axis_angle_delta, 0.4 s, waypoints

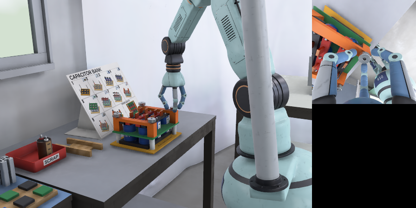R 359 -208 128, 0 0 -100, -100 -8 0, 42, tips 0 -29 146, 25 14 146, -25 15 146. Base. Camera -218 948 493, 48 -84 -26, -87 -49 -2

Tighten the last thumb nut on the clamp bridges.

position: -0.3 0.2 2.2; gripper: 5.9; thumb: 0.0 -1.3 0.0; index: 1.1 0.7 0.0; middle: -1.1 0.6 0.0
base: 0.0 0.0 0.0
